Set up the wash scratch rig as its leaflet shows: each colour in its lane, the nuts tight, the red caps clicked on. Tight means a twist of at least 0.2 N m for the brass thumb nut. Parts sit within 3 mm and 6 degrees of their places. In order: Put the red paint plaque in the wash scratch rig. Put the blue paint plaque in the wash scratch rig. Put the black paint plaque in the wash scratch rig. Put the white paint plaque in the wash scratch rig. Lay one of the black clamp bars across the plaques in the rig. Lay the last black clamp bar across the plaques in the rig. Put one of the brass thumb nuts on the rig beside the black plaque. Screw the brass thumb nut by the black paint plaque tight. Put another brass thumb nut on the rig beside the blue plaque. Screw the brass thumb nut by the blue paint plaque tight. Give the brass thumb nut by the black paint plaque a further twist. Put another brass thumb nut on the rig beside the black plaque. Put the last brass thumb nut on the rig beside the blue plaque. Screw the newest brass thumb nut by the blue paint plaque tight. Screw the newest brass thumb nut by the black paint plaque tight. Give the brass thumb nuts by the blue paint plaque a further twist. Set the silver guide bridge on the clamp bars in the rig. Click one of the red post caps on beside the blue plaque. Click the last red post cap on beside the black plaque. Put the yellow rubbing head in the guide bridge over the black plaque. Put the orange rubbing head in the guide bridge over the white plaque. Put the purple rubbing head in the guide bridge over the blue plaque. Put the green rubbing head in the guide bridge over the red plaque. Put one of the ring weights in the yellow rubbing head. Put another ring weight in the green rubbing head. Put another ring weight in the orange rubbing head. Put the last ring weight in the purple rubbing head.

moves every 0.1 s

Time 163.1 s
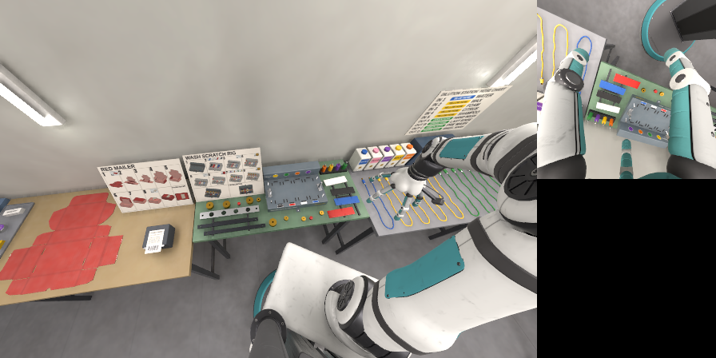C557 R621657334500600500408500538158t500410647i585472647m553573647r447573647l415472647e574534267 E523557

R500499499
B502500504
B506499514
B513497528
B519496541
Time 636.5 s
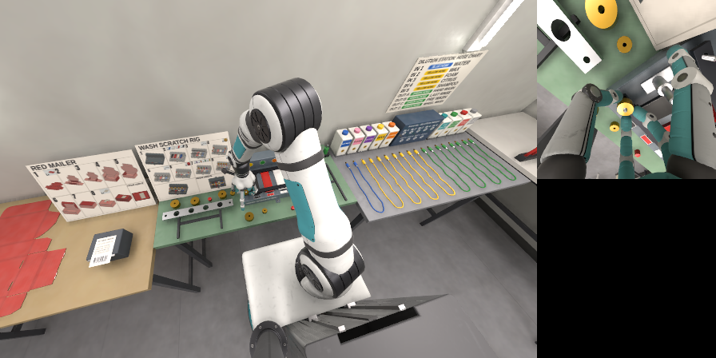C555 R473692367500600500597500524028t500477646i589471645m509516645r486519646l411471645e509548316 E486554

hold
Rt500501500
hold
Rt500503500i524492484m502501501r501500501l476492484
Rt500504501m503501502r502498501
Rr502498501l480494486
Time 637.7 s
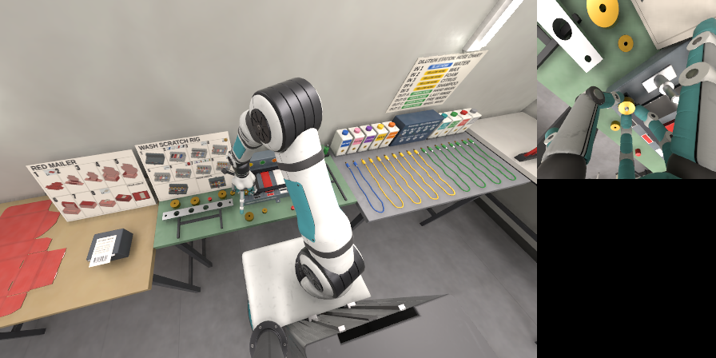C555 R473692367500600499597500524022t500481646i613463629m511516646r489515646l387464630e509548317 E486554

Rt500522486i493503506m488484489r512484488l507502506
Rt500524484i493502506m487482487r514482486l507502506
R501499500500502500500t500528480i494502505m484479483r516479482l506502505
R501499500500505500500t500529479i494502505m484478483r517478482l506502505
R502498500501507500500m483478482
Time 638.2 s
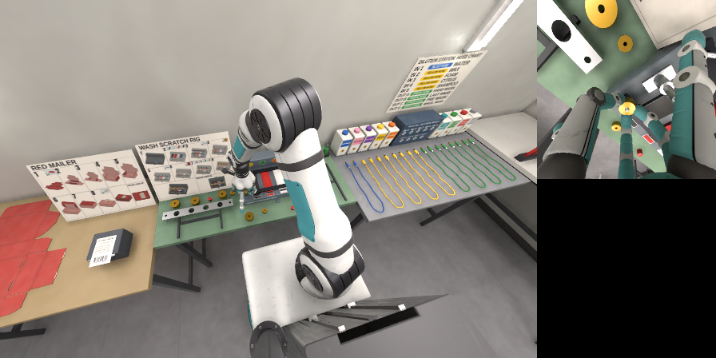C555 R473692366501600499598500521020t500483645i604466637m511515645r490515646l396467637e509548317 E486554

R502498500501507500500l504501503
R501498500500508500500i498501501m482479482r515479482
R501499501500508500500
R502499501500508501500
R502499500500508500500i497501502m480480482r514478483
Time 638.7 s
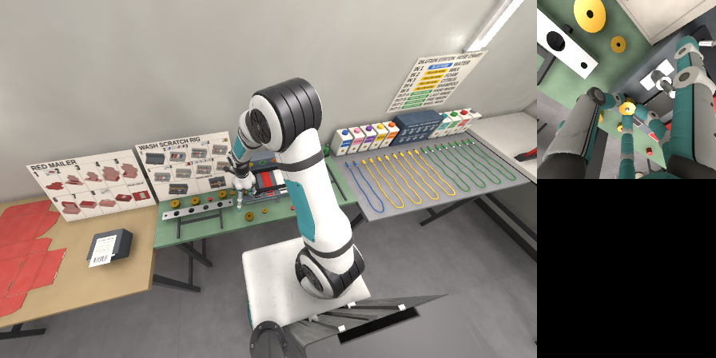C555 R474692367500600499600500508020t500483645i599468640m513514645r491515645l400468640e509548317 E486554

R502499500500508500500i495501503
R502499500500508500500
R502499500500508500500m479482482r513477482
R502499499500508500500
R502499499500508500500i498501501m478483483
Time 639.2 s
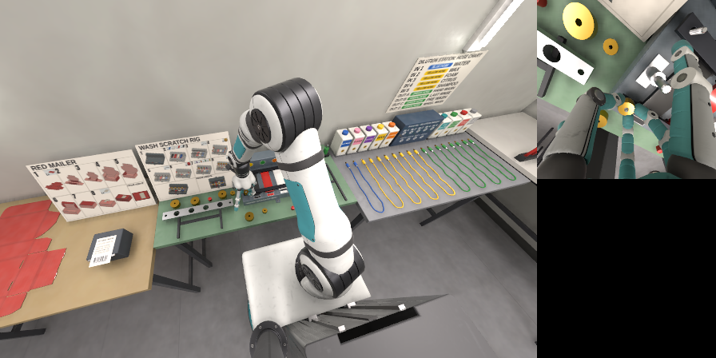C555 R474692367500600499600500493020t500483645i595469643m513513645r492516645l400468640e509548317 E486554

R502499499500508500500
R502499499500508500500r511475483
R502498499500508500500i498501501r510475483
R502498499500507500500
R502498499500505500500
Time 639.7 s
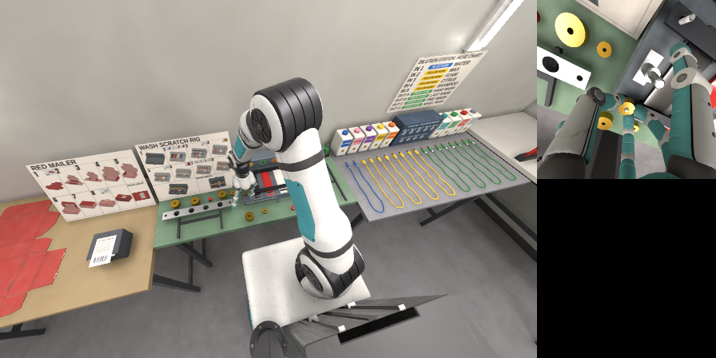C555 R474692367500600499598500480020t500483645i592470644m511514645r493516645l400468640e510548316 E486554

R502498499500504500500
R502499499500503500500t501529478i498500500r508474483
R502499499501503500500
R502498499500503500500
R502498499500503500500t501529478i499501501m480482483r508474483
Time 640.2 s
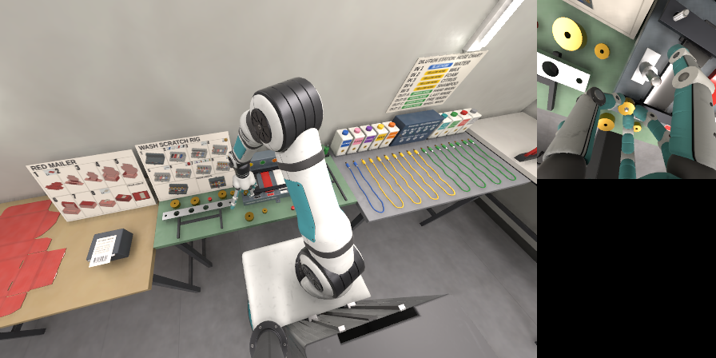C555 R474692367500600500597500475020t500482645i590471644m511515645r492516645l400468640e510548316 E486554

R502499499500503500500
R502498499500503500500
R502498499500504500500
hold
R502498499500503500500t501529478m482481483r507473483
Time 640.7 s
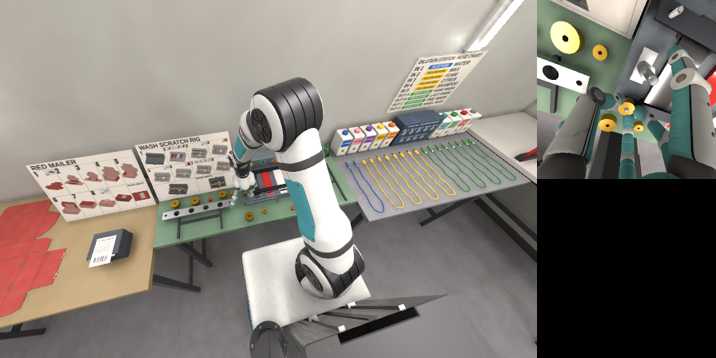C555 R474692367500600500596500471020t500482645i589471645m510515645r492516645l400468640e510548316 E486554

R502498499500503500500
R502498499500503500500
R502498499500503500500
R502498499500504500500
R502498499500504500500
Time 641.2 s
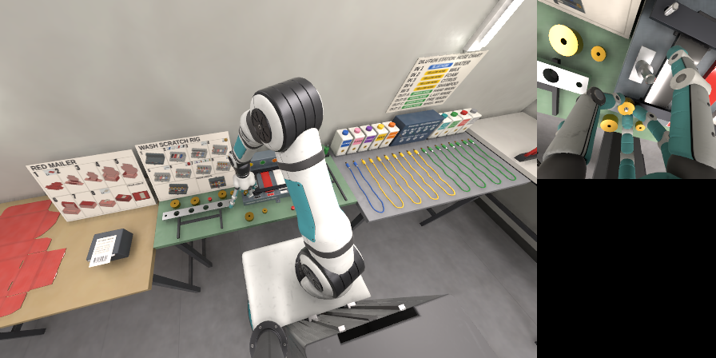C555 R474692367500600500594500466019t500482645i589471645m510515645r491515645l400468640e510548316 E486554

R501498499500503500500t501530477r507474483
R501498499500503500500
R502498499500503500500
R502498499500503500500
R502498499500504500500
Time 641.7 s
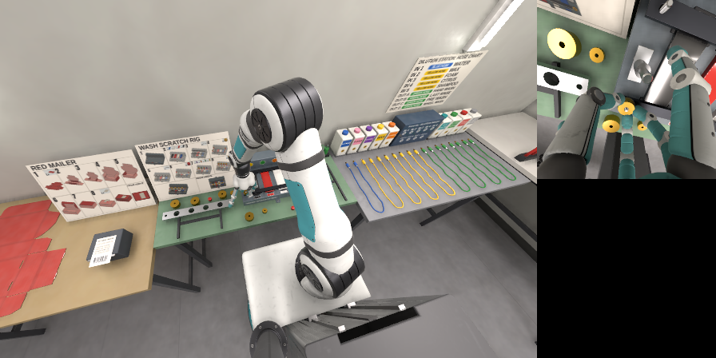C555 R474692366500600499592500462020t500482645i589471645m510515645r491515645l400468640e510548316 E486554

R502498499500504500500
R502498499500503500500
R502498499500503500500
R502498499500503500500t501530477r506473483
R502498499500504500500
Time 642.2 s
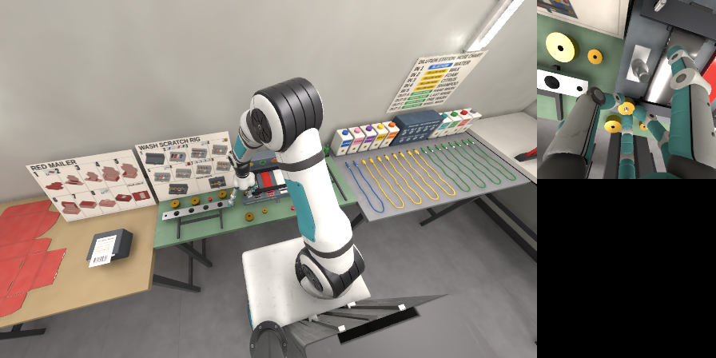C555 R474692366500600499590500457019t500482645i589471645m510515645r490515645l400468640e510548316 E486554

Rt501530477m483482484
R502498499500503500500
R501499499500500500500
hold
hold
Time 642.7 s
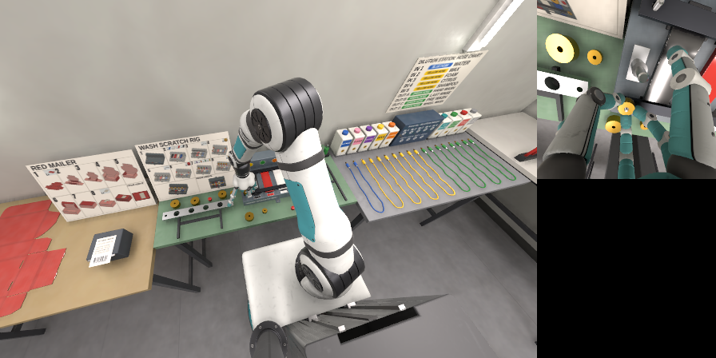C555 R474692367500600499590500456020t500482645i589471645m509515645r489514645l400468640e510548316 E486554

hold
hold
hold
Rt501530477r509475483
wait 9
R502499499500504500500
R502499499500507500500
R502499499500509500500
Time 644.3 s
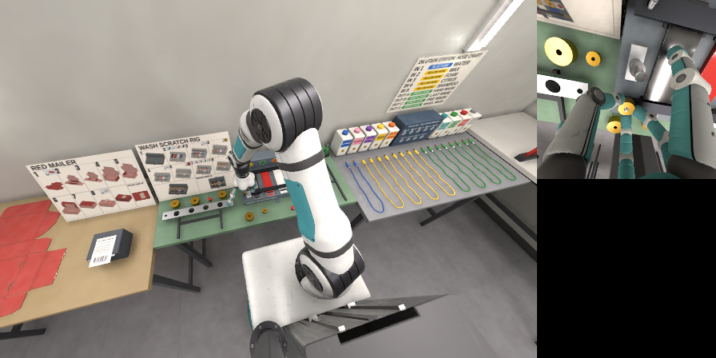C555 R474692367500600499588500453020t500482645i589471645m509515645r489514645l400468640e510548316 E486554

R502499499500509500500
R502499499500509500500
R502499499500509500500
R502499499500509500500
R502499499500509500500
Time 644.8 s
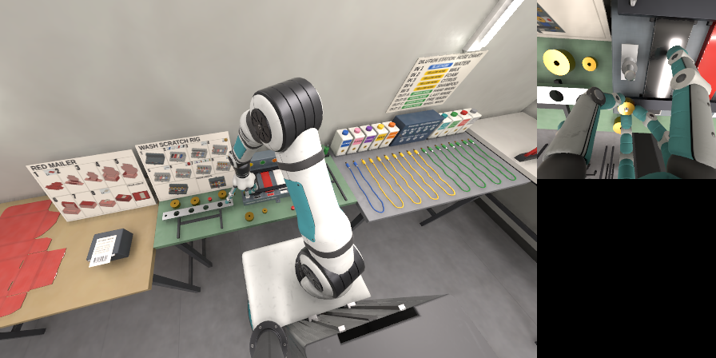C555 R474692367500600499579500439020t500482645i589471645m510515645r489514645l400468640e510548316 E486554

hold
hold
R502499499500498500500
R501498499500495500500m483482484r509475484
R501498499500493500500
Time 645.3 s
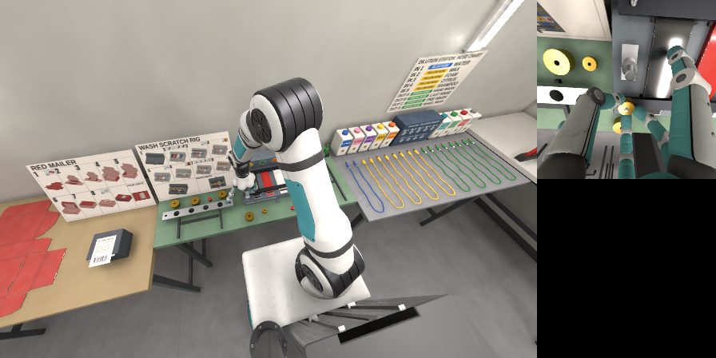C555 R474692366500600499581500441020t500483645i589471645m509515645r489514646l400468640e510548316 E486554

R502499499500493500500
hold
hold
R502498499500497501500
R502499499500495501500m486480484r511476483
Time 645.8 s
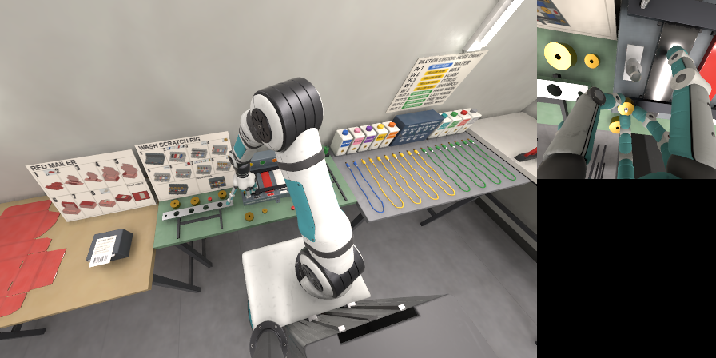C555 R474692367499600499586500449020t500483645i589471645m508516645r487513646l400468640e510548316 E486554

R501499498500497500500
R501498498r513477484
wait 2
Rt500517490m493489493r507488493
Rt500499500m500499500r500499500
Rm500501500r499500500
Rm500501500r499500500
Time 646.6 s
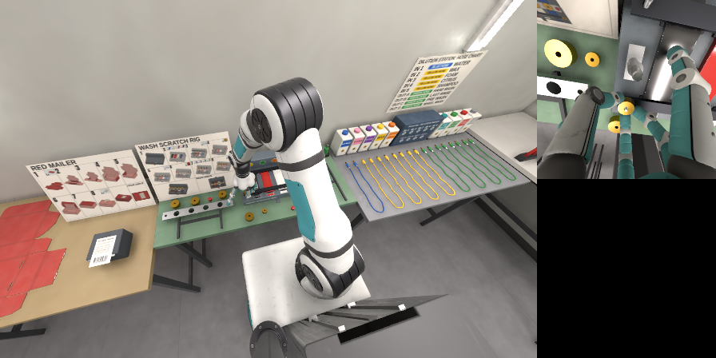C555 R474692366500600499587500450023t500480646i589471645m509517646r487514646l400468640e510548316 E486554

Rt500501499r499501499
Rt500500499m500501499
Rt500499499m501502499r498502499
Rr499501500
Rm501501500
hold
hold
Rm500499500
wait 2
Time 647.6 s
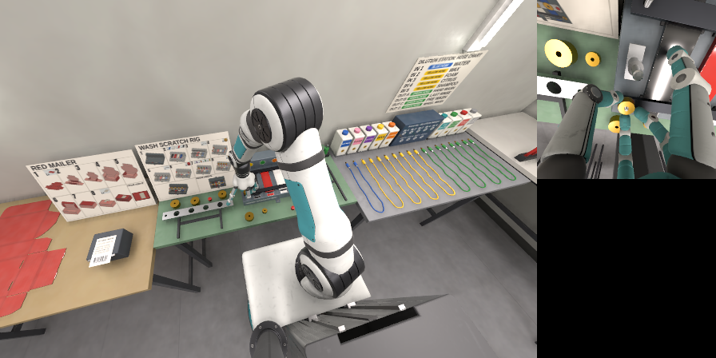C555 R474692366500600499586500450027t500478645i589471645m510519645r485516646l400468640e510548316 E486554

R500492499
R500484499
R503475500i503499499r500501500l498499499
R506472501t500499501i513496492m502501501r500502501l494498495
R505480501t500498501i513495492m503501501r500503501l492497493
